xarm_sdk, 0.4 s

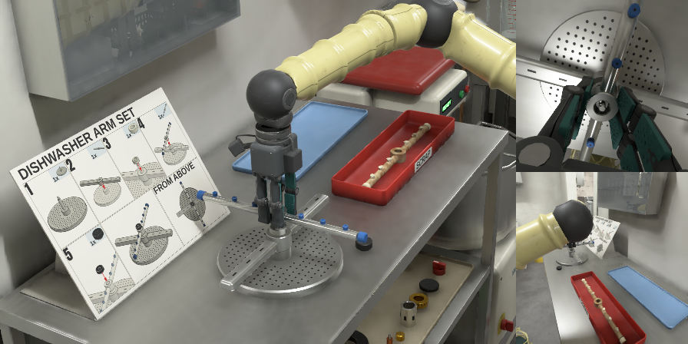R 649 190 116, 0 0 -100, -1 -100 0, 32. Camera -93 1357 906, 49 -74 -46, -85 -53 -6
arm.set_servo_cartesian([649.1, 189.5, 115.8, 180.0, 0.1, -0.3])
arm.set_gripper_position(246)

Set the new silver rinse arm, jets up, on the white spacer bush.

arm.set_servo_cartesian([648.7, 189.5, 102.4, 180.0, 0.1, -0.3])
arm.set_gripper_position(0)
